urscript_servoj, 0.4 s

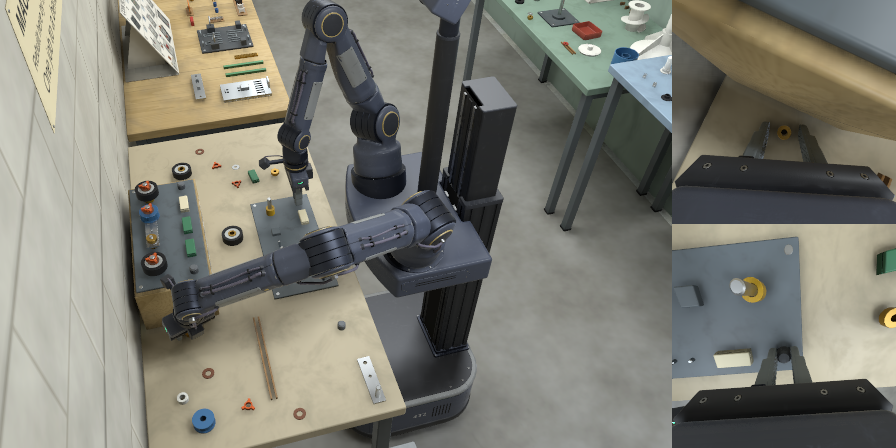R joints -30 27 -22 136 -25 24 33, 302 -159 22, 0 0 -100, 0 -100 0, 19. L joints 18 61 21 55 -19 60 -71, 658 221 17, 12 -35 -93, -94 -34 0, 41. Torso joints 530. Camera 551 1184 1304, -18 -68 -71, -97 26 0
servoj([-0.5313, 0.4749, -0.3832, 2.3753, -0.4309, 0.4177, 0.5846]) # right
rq_move(212) # right
servoj([0.3181, 1.0724, 0.3687, 0.9587, -0.3378, 1.0389, -1.2447]) # left
rq_move(159) # left
set_torso([0.530])

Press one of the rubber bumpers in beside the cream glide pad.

servoj([-0.5297, 0.4773, -0.3834, 2.3756, -0.4311, 0.4158, 0.5838]) # right
rq_move(177) # right
servoj([0.3234, 1.0695, 0.3716, 0.9667, -0.3370, 1.0281, -1.2492]) # left
rq_move(245) # left
